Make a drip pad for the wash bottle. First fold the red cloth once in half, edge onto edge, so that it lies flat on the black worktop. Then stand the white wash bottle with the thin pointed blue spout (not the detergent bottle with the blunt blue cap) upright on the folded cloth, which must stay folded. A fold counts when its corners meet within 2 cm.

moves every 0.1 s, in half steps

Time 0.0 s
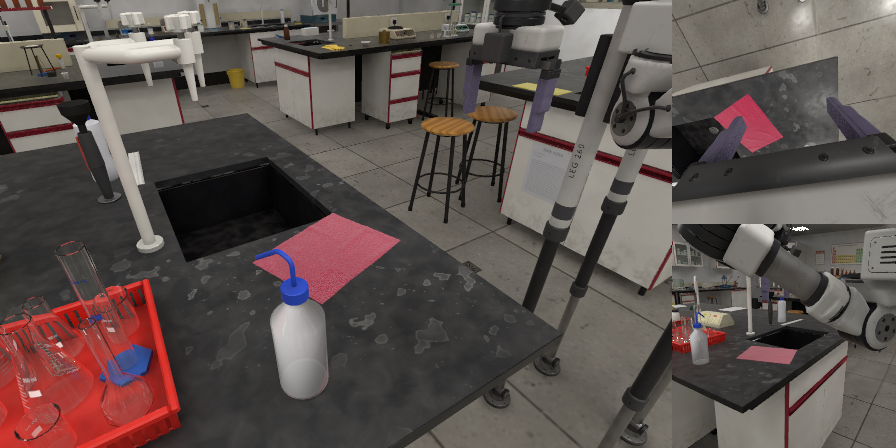C532 R560547397500600499550499413110e626508339

R500500500500500500460
R490506500500502500460e484514494
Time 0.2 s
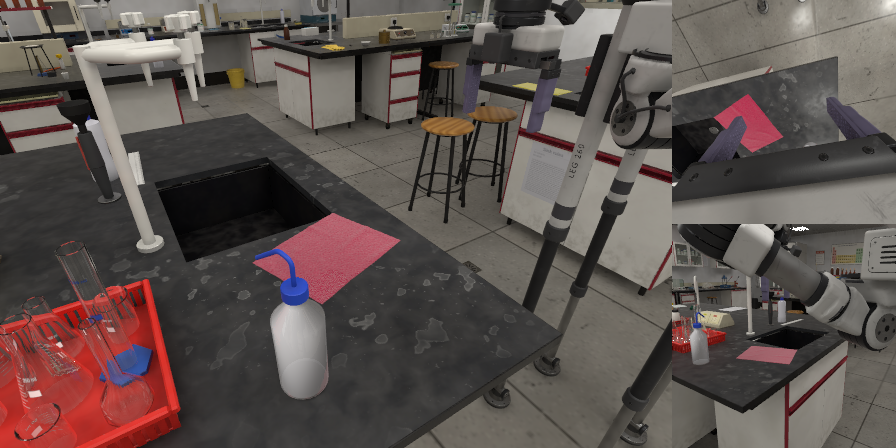C532 R559547397500600499550499413110e626508339

R476514500501508502460e462534488
R453530499501516502500e442546487
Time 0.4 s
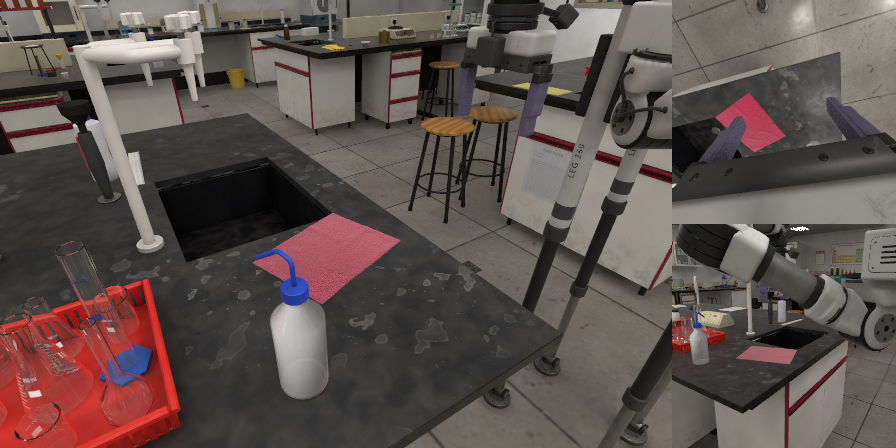C532 R556549397500600500547500412106e623511338

R432542497500524500500
R416550495500530500460
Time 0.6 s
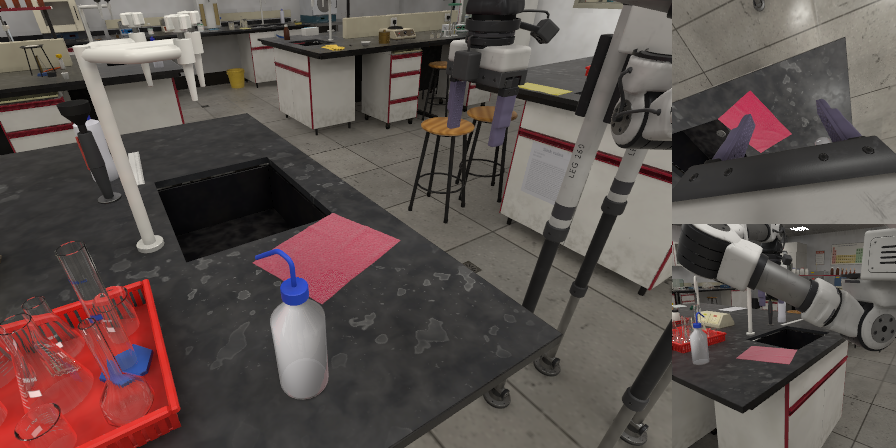C532 R548554396500600500538500407077e616516338

R410554497500536500460
R410556497500538500460e434524514
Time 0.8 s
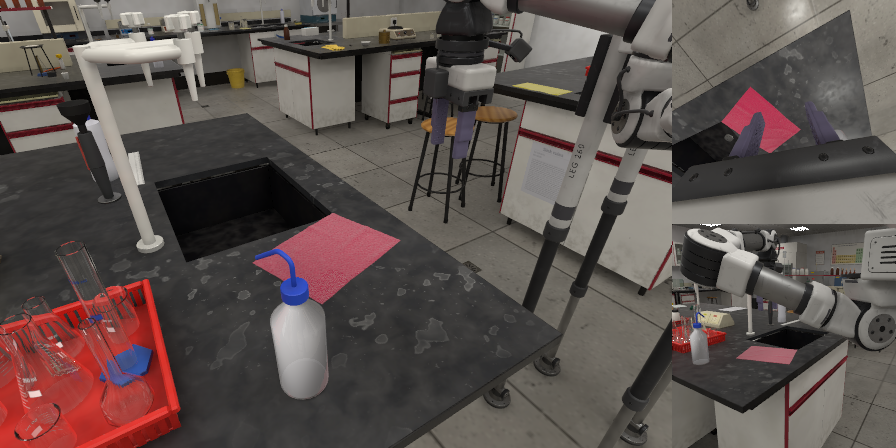C532 R539560396501600500525500403049e608520338

R412554496500540503468e441518517
R414550497500540503500e441526517
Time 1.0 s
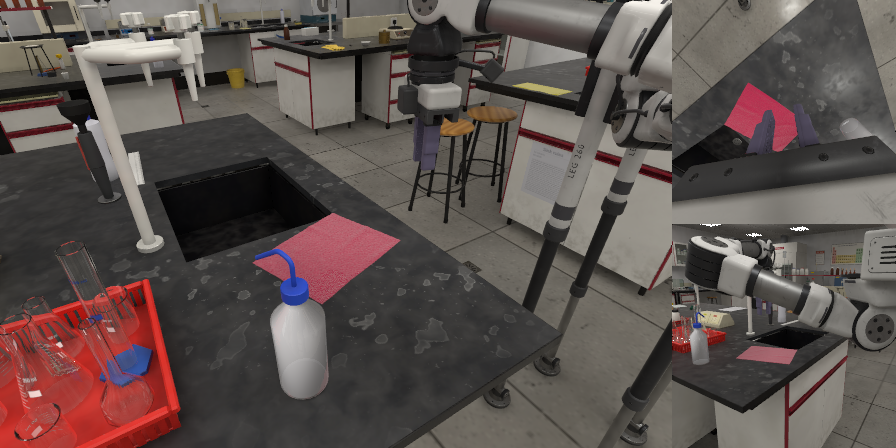C532 R530565396501600500511500401024e601522340

R417550497500540503500e439534518
R416552495500540503500
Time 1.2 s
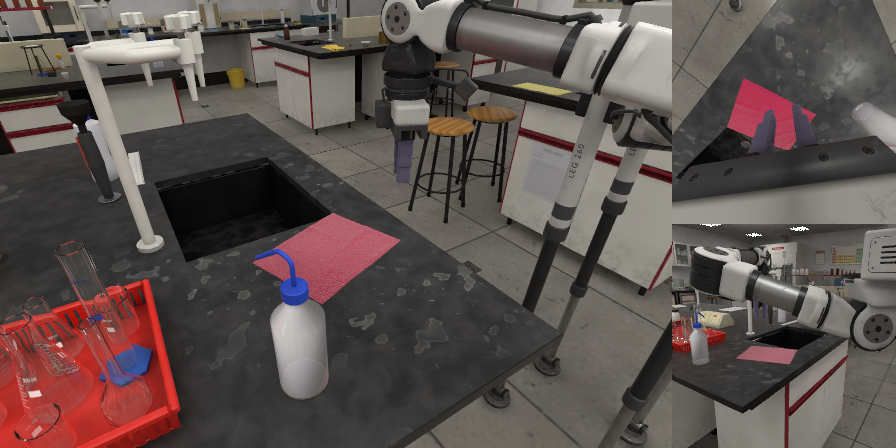C532 R524569396501600500500500400024e595526342

R419550496500540503500
R419550496500538500500
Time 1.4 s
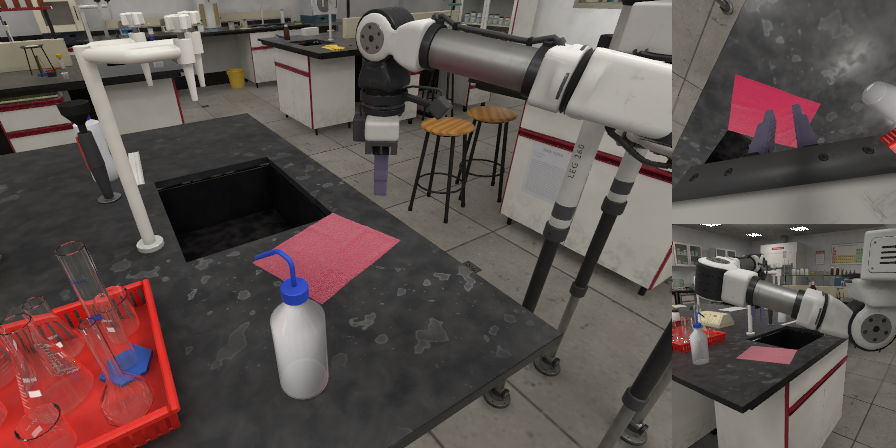C532 R515574396500600500486500401024e588530344

R419550496500538500500
R416554495500540503500e444532535
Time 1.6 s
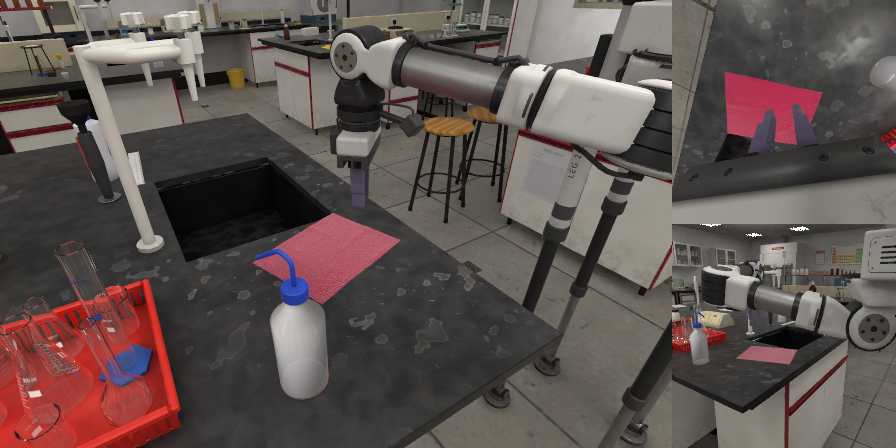C532 R507580395501600500472501404024e582534348

R414556497500540503500e449526538
R413560498500540503500
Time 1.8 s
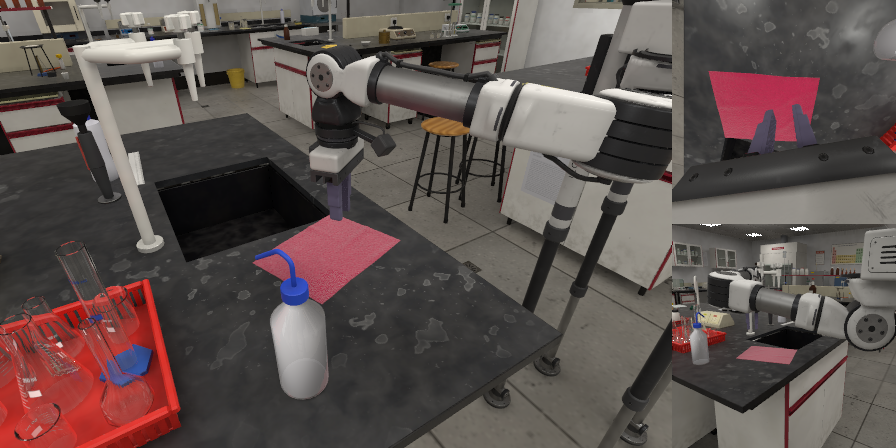C532 R498586395501600500459501409024e576537352

R410564497500538503500
R413566495500534503500
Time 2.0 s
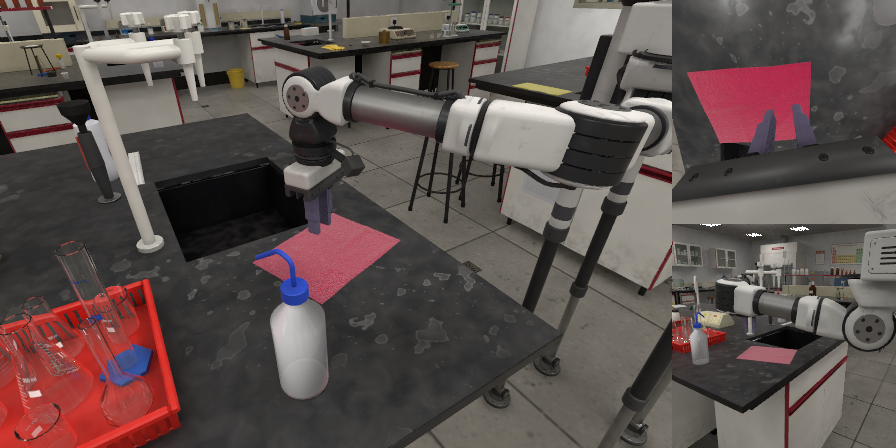C532 R486594395501600500444501417024e570541357

R421564495500530503500
R437554498500520503500
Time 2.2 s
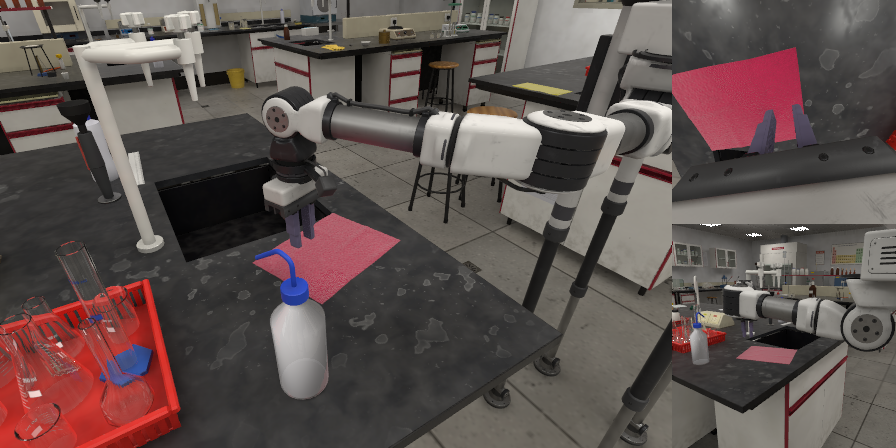C532 R480599394501600500437500422024e565546363

R457540498
R476522497
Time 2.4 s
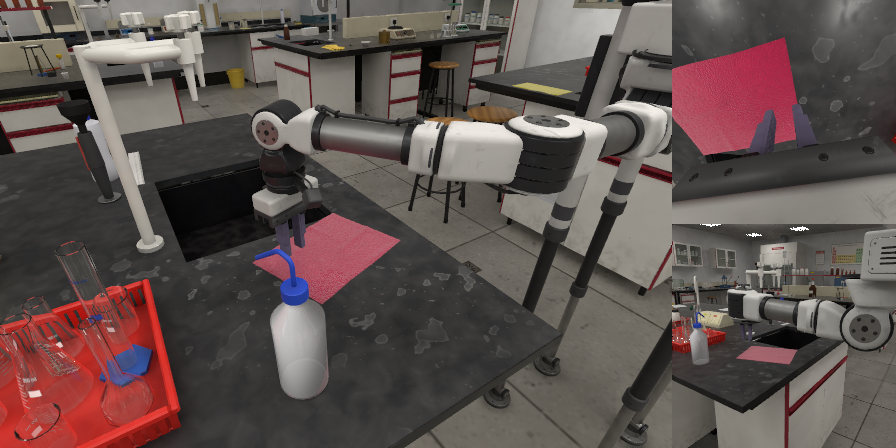C532 R475604395501600500434500425024e561548367

hold
hold
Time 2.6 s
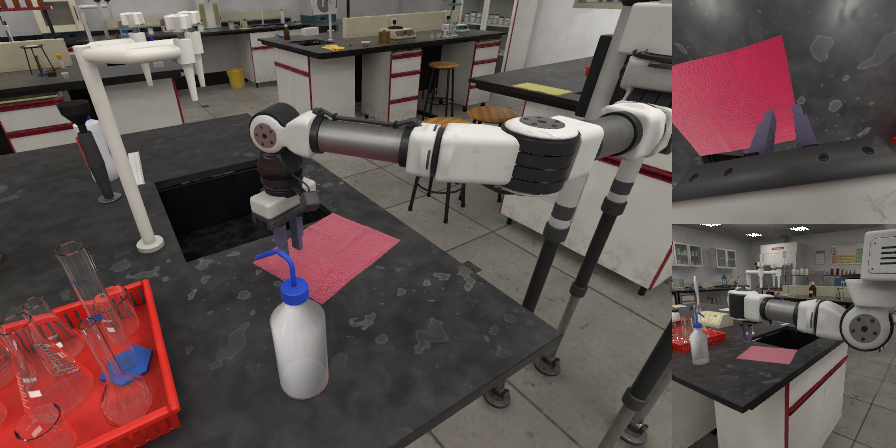C532 R474605394500600500434500424024e561549368

hold
R499500498500500500500
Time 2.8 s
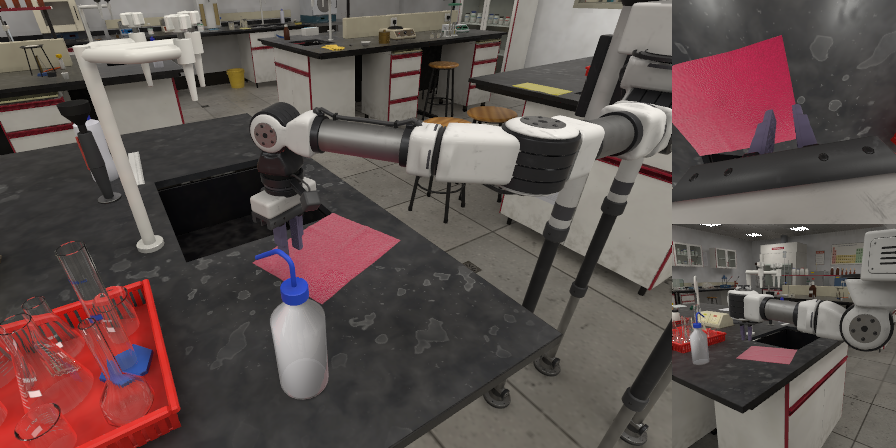C532 R474605394500600500434500424024e561549368

R497504500
R497518502e498500504
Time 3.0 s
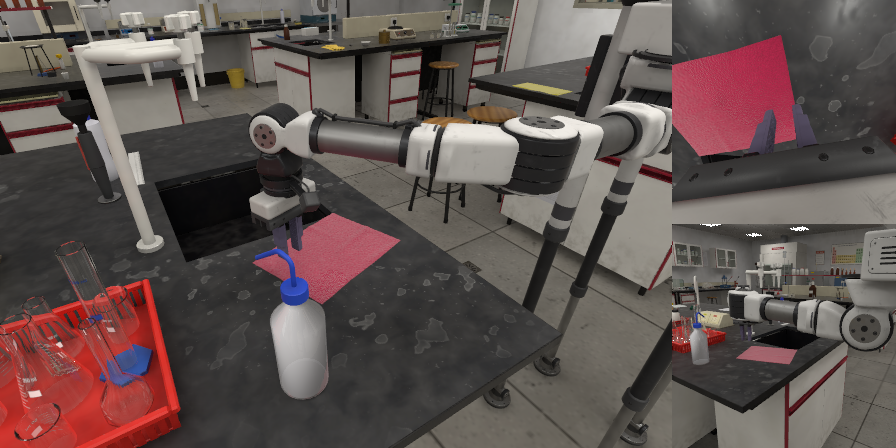C532 R474605394500600500435500424024e561549369

R493536505
R491558504
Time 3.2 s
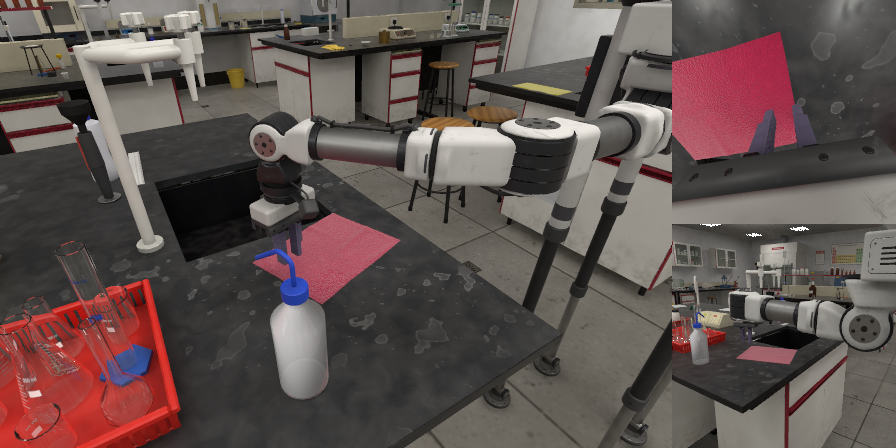C532 R473608395500600500434500424024e560550369

R489570505
R493560505
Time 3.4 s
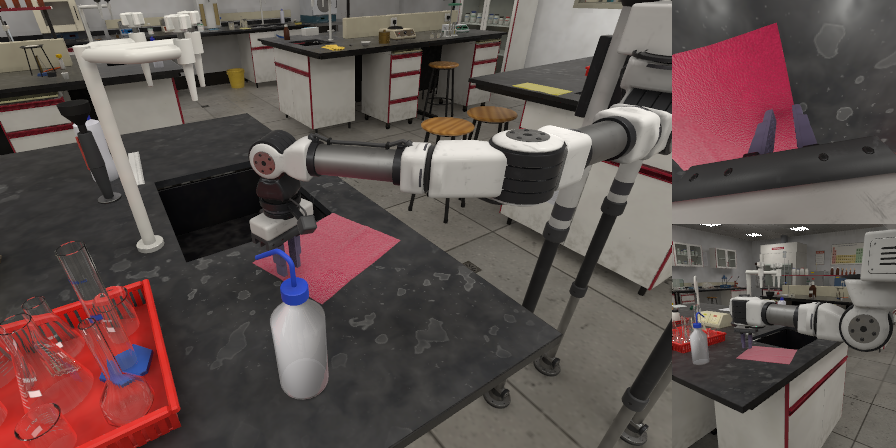C532 R472617395500600500434500425024e559554371

R497538502
R500518500
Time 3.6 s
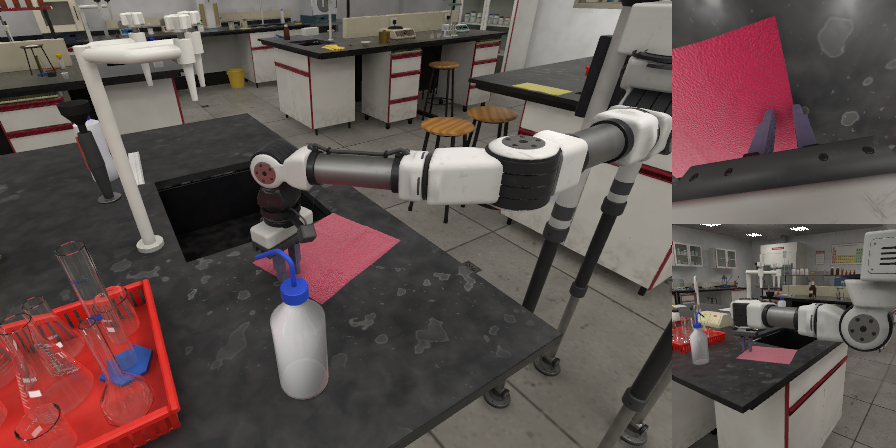C532 R472620396500600500434500425024e559557371

hold
hold
hold
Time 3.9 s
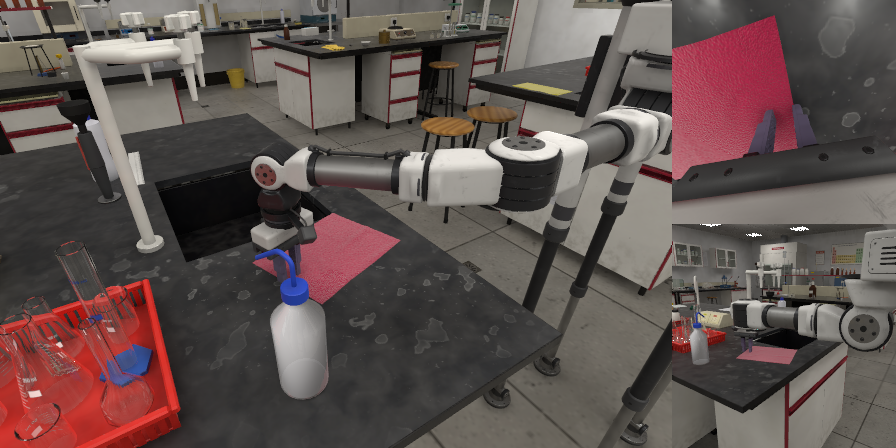C532 R472621396500600500434500425024e559557371

R500502500
R500504500
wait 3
R500506500
hold
hold
R500506500502500499490
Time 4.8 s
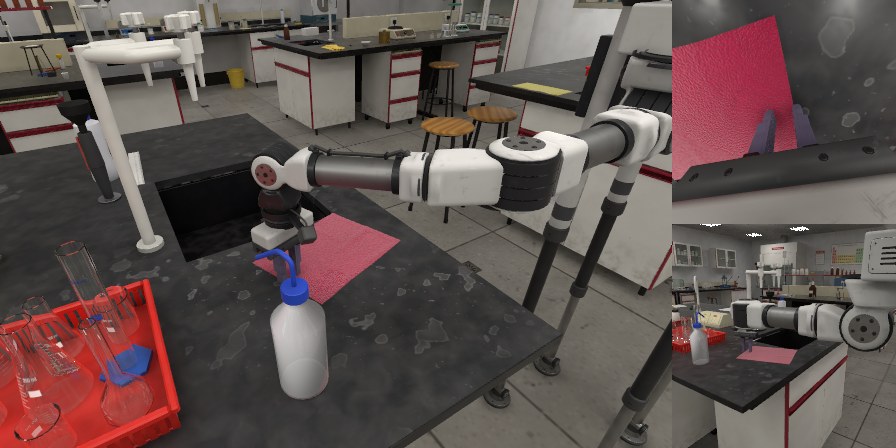C532 R472621396500600500434500425024e559557371

R500508500502500499490
R500508500500500500490
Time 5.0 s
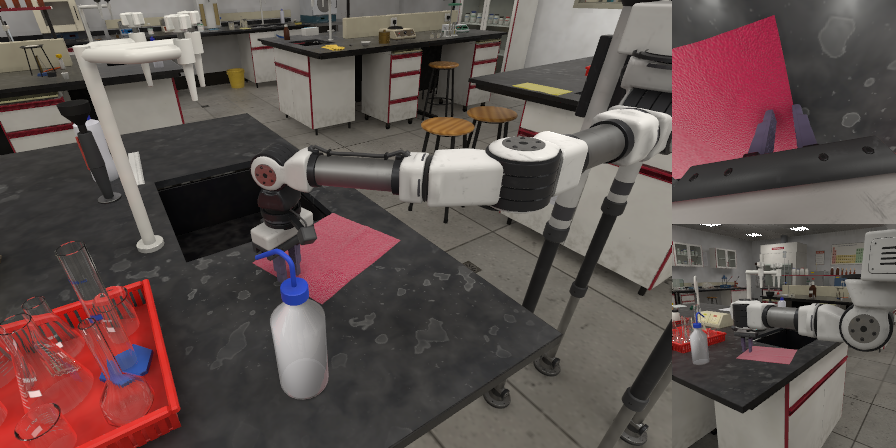C532 R472621396500600500434500424024e559557371

hold
hold
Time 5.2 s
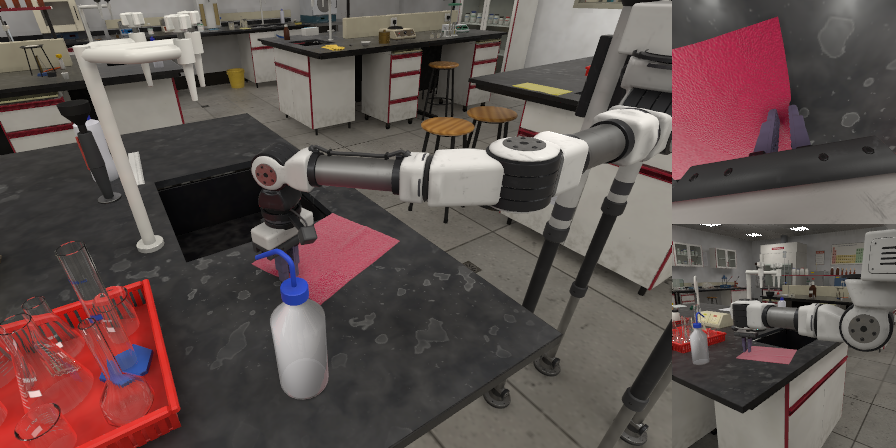C532 R472621395499600500434499425014e559557371

R500506500502500499493
R500506500502500499493
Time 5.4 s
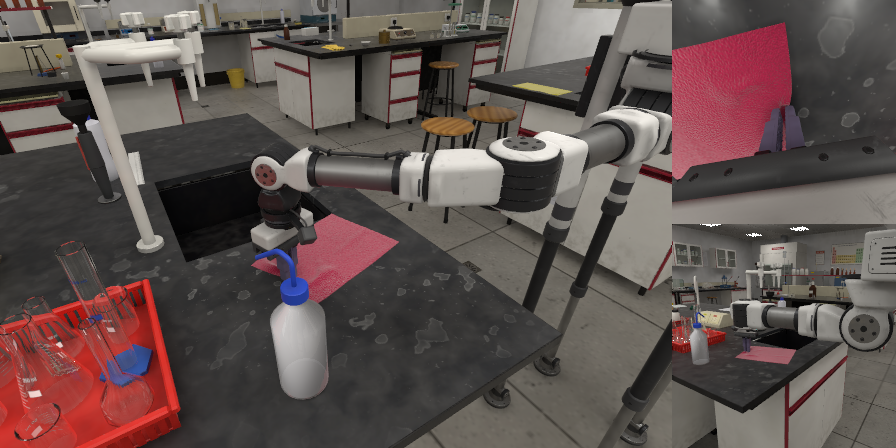C532 R472621395500600500434500424006e559557371

hold
R501508502
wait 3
R500506500
hold
hold
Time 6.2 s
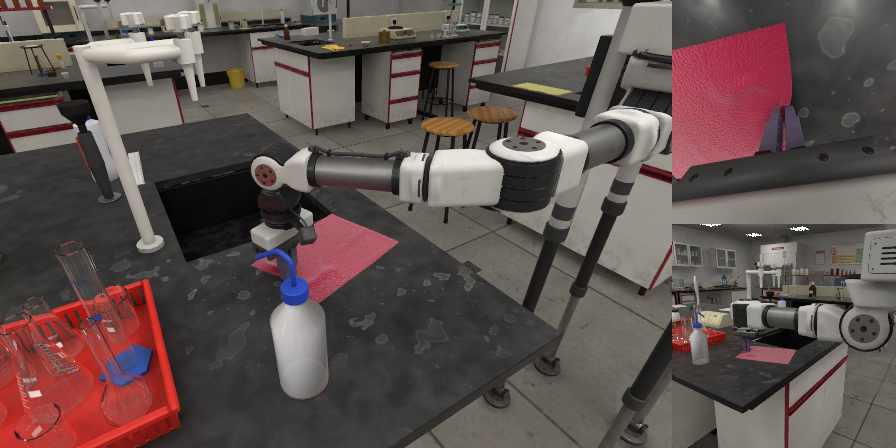C532 R472621395500600500434500424006e559557371

R500508500
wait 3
R501506502
hold
R500508500
hold
R500506500
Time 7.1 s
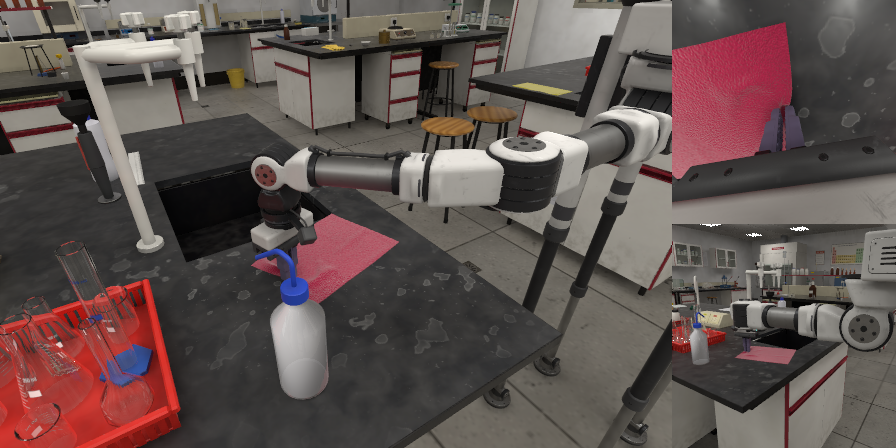C532 R472621395500600500434500424006e559557371

hold
R500508500
hold
hold
R500506500
hold
hold
R500508500
hold
hold
R500506500
hold
R500508500
hold
hold
R500506500
hold
hold
R500508500
hold
hold
R500506500
hold
hold
R500508500
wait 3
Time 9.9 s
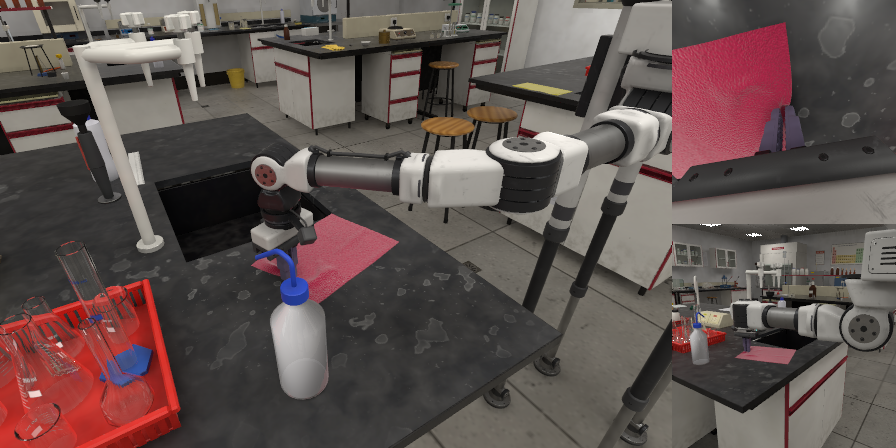C532 R472621395500600500434500424006e559557371

R501498502495500503500
R502494503490500507500
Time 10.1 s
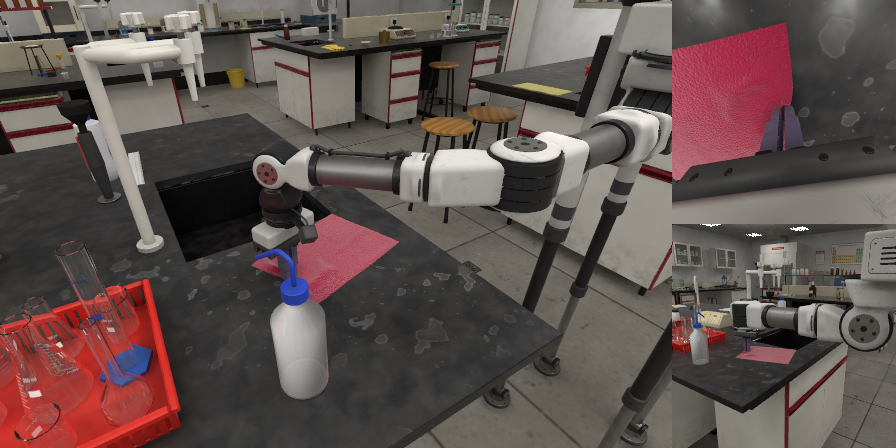C532 R472621396499600499434499424005e559557371

R503490505485500510495
R505488504482500515500
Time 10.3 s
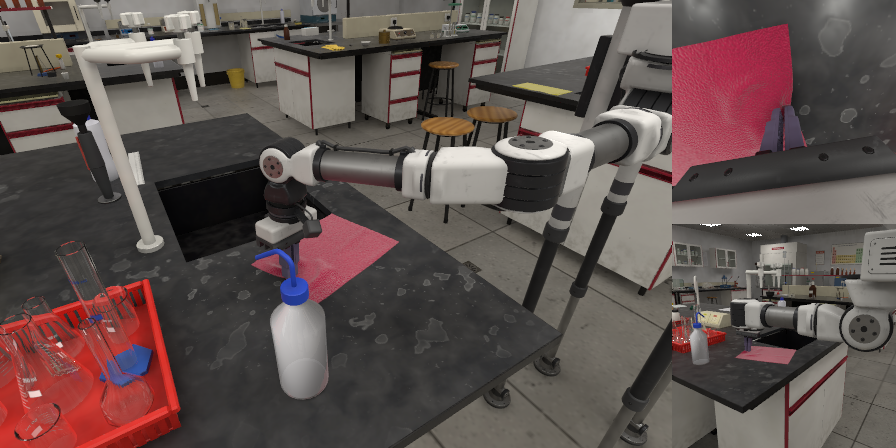C532 R472619396494600492435490425005e560556369

R506486505480500517500
R505488507480500517500
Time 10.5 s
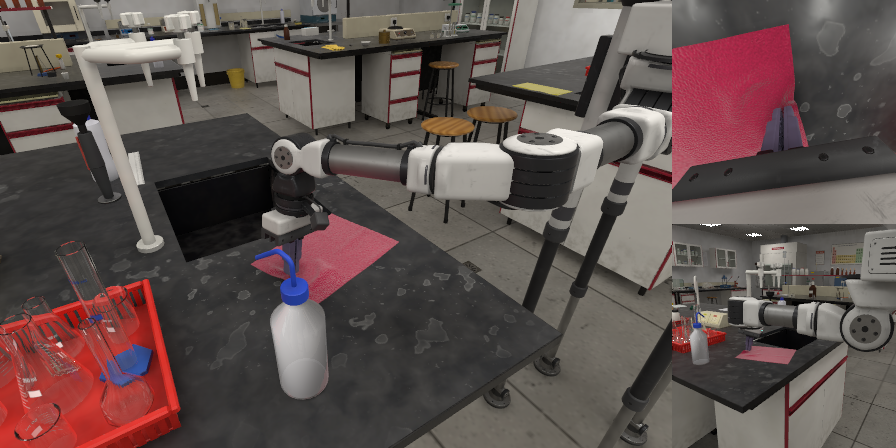C532 R473618397487598485436481426000e562554367

R506490508482500515500
R506492508483500514500
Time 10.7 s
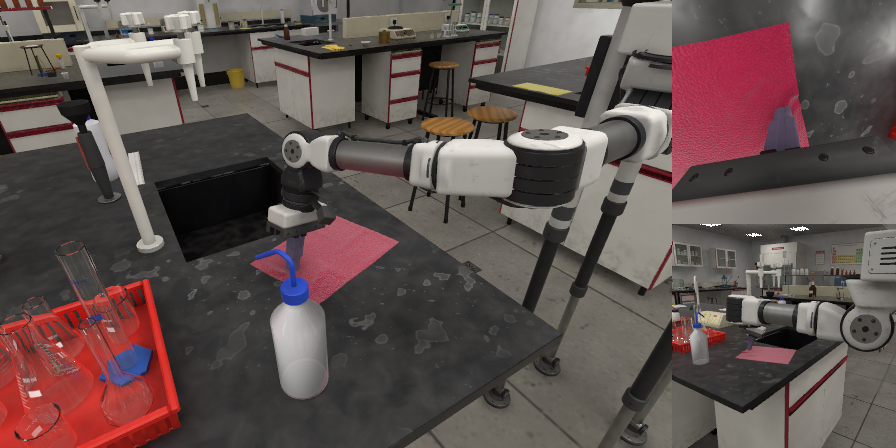C532 R474617398482596479437472428000e563552366

R503494505490500510500
hold
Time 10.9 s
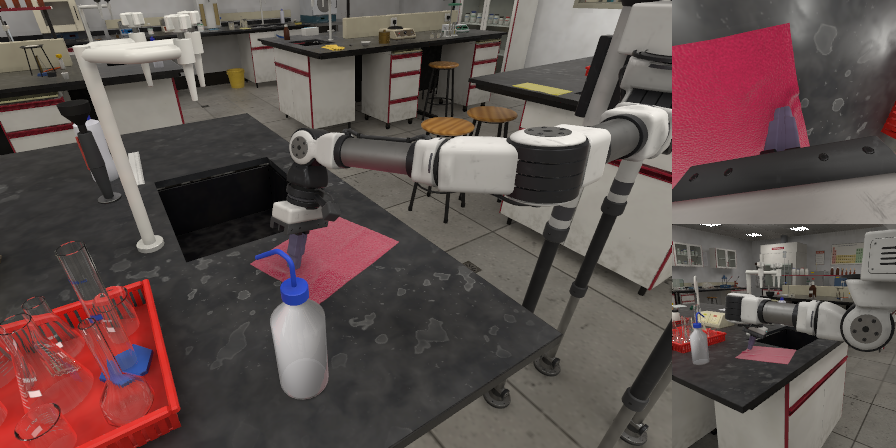C532 R474617398479595476438468429000e563551365

hold
R496500498507500495524
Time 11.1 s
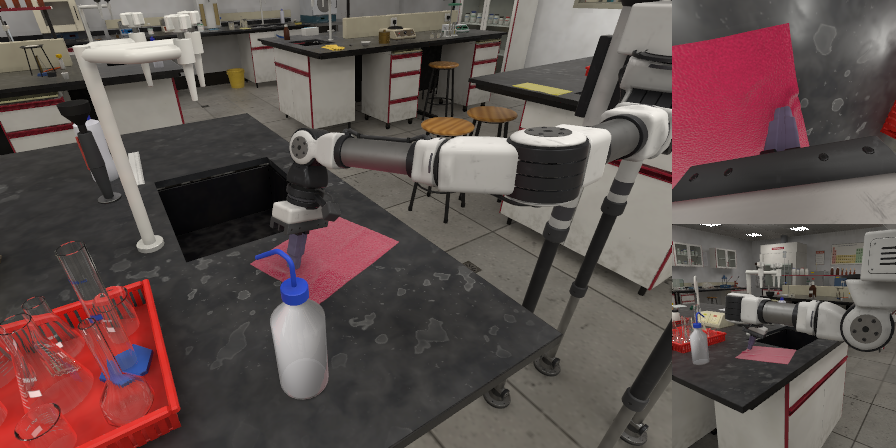C532 R474617398479595476438468428000e563551365

R493500493514500488500
R491502491522502482500
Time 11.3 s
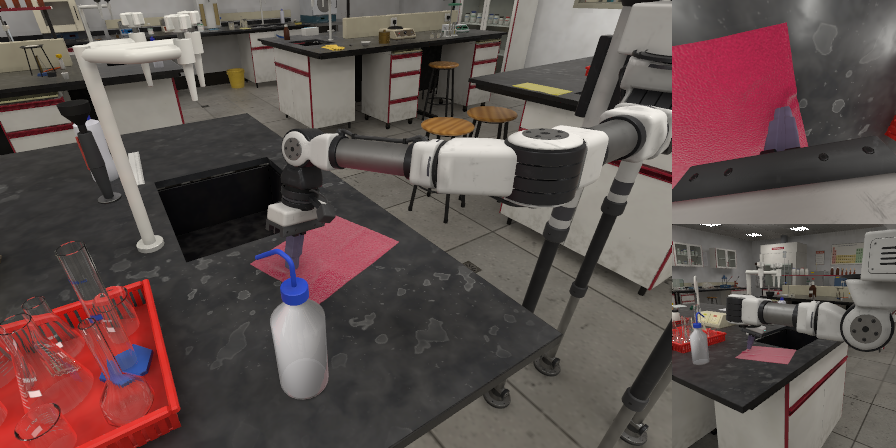C532 R473617397484597482436476427000e563552366

R493504493525502480500
R493506493524502478500
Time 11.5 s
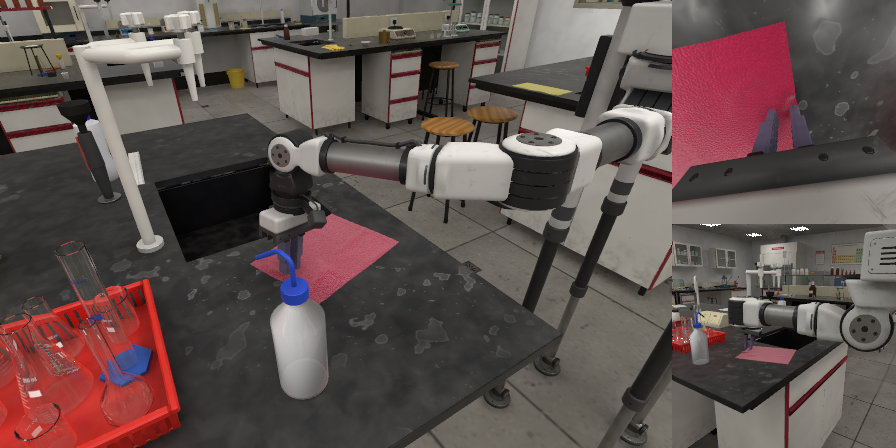C532 R472617397490599489435485426017e562554367

R491512494522502479500
R494518495515502487500
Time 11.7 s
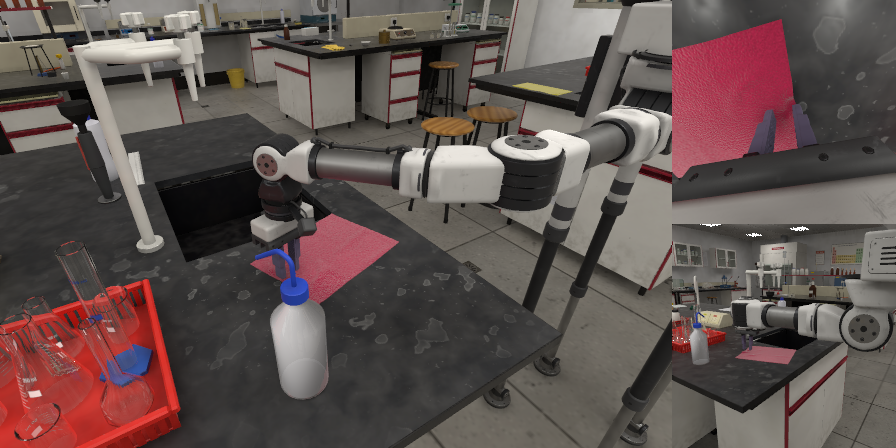C532 R471618396499600499433498426024e559556371

R497520495507500495500
R498514497502500499500
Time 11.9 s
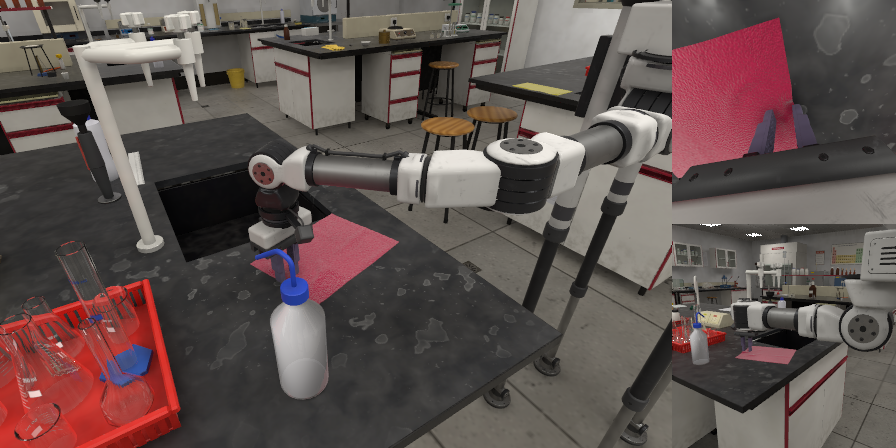C532 R471620395500600500433500426024e559558372

hold
R500500500
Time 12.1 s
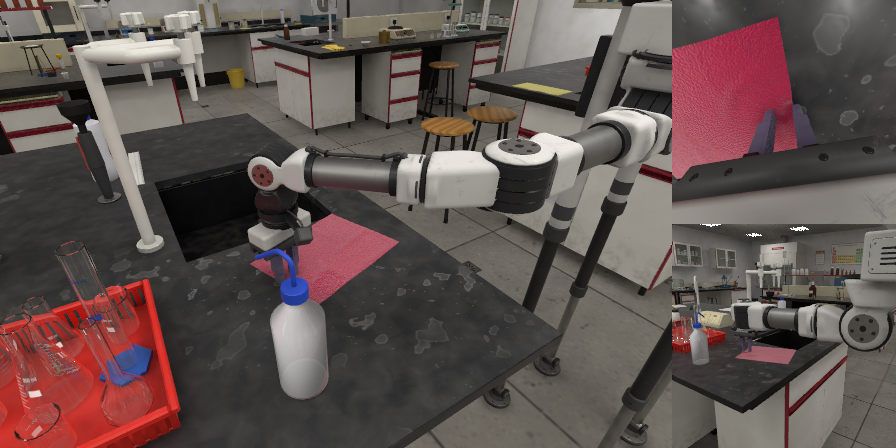C532 R471621395500600500433500426024e558558373

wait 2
R500502500
R500506500
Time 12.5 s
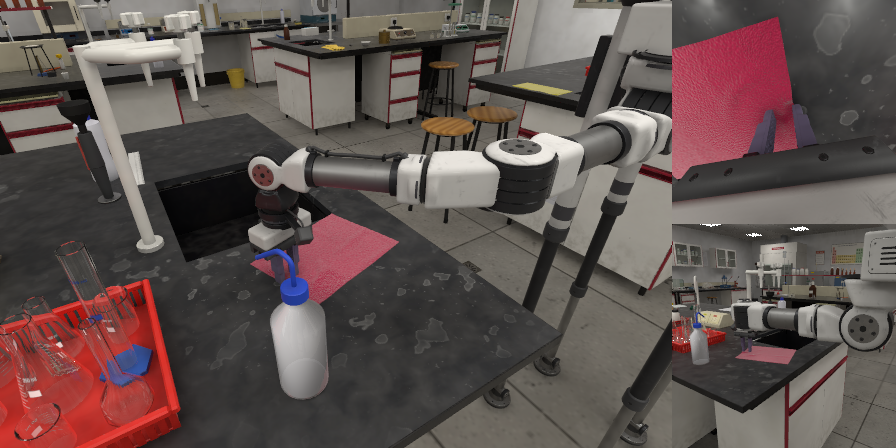C532 R471621395500600500433500426024e558558372

R500508500
R500508500
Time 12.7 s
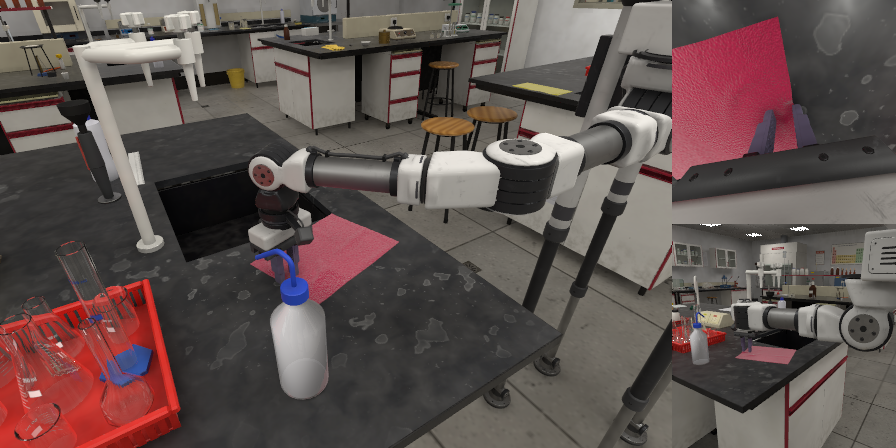C532 R471621395500600500433500426024e558559372

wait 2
R500508500500500500490
R500508500500500500490
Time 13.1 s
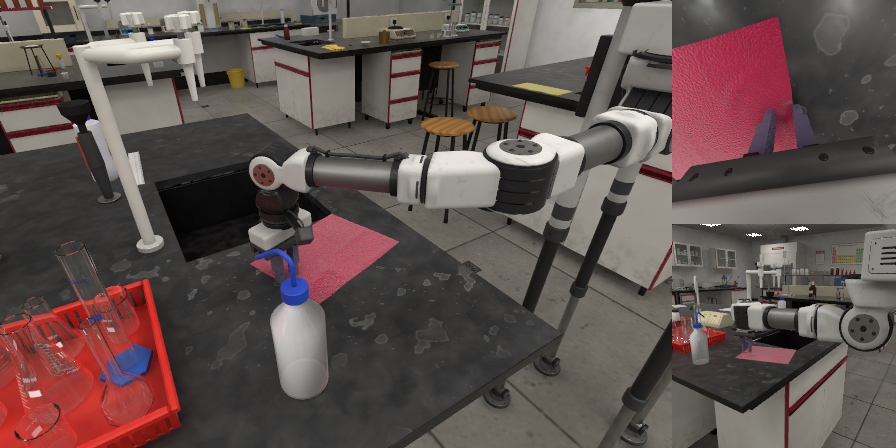C532 R471621395500600500433500426024e558559372

R500508500500500500490
hold
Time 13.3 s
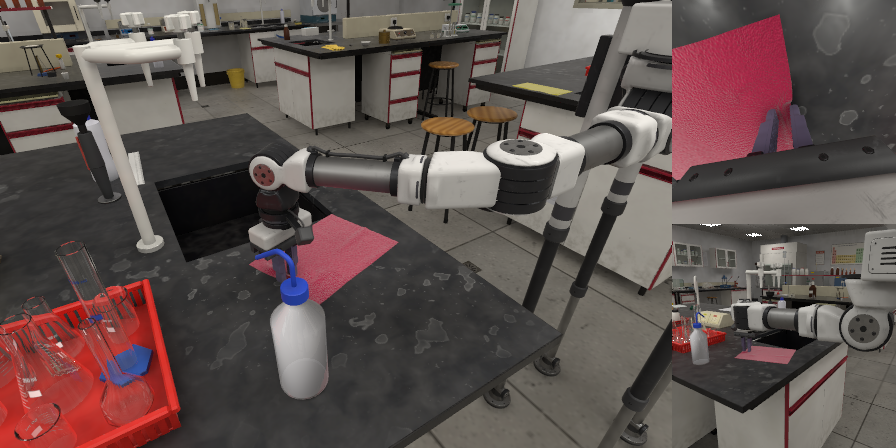C532 R471621395499600500433499426018e559559372

R500508500502500499491
R500508500502500499493
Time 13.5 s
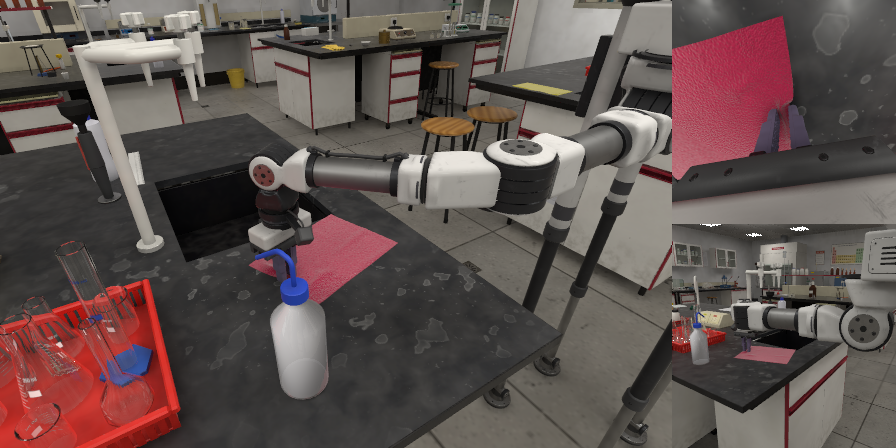C532 R471621395499600500433500426014e559559372

R501508502502500499493
R501508502499500498493
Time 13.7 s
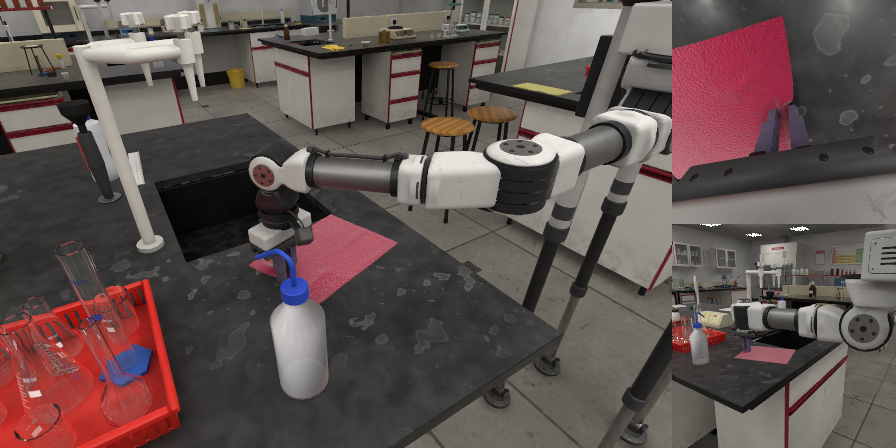C532 R471621395499600500433500426014e559559372

hold
hold
